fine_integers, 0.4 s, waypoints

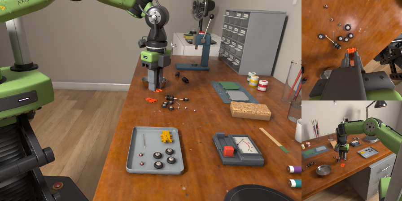R 303 457 59, 0 0 -100, 1 -100 0, 16. Camera 800 -46 319, -66 64 -41, 69 72 2
30268,45659,5941,-31394,-142,50,1591

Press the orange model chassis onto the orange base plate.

29798,45647,5243,-31395,-153,31,2
